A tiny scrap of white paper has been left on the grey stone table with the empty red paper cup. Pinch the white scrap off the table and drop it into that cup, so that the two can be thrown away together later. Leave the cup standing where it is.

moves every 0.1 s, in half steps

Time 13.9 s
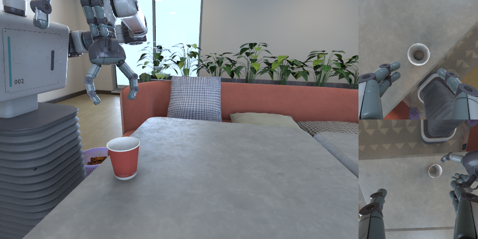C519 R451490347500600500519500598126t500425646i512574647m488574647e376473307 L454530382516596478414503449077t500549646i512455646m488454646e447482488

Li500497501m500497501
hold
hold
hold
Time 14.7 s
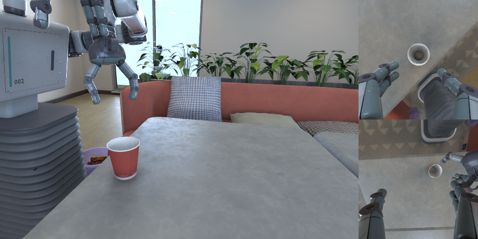C519 R451490347500600500519500598126t500425646i512574647m488574647e376473307 L454530382516596478414503449079t500548646i512453647m488452647e447482488

done
